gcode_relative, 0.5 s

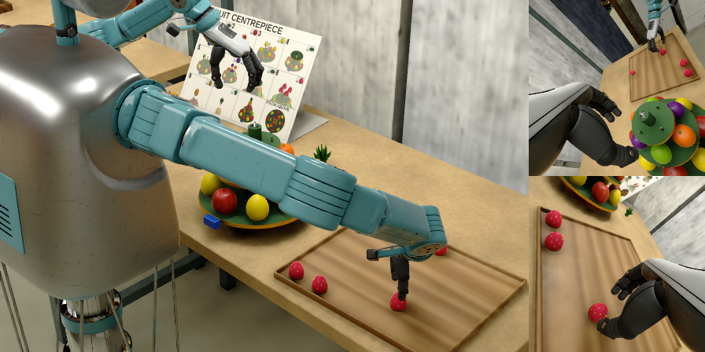R 367 -507 927, 0 -1 -100, 74 67 0, 44, tips 15 18 124, 21 76 125, 4 77 125. L 443 4 1168, 1 -1 -100, -46 89 -1, 55, tips 15 -12 124, 21 -81 125, 4 -82 125. Base. Camera -697 -1176 1897, 62 60 -51, 69 -73 -2

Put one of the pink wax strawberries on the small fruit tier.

T1 G91 G1 X-0.2 Y0.7 Z-20.0 A0.0 B0.0 C0.0 S44.7
T1 M100 (index) 0.0 1.2 0.4
T2 G91 G1 X7.4 Y100.4 Z7.1 A0.3 B0.2 C1.9 S55.4
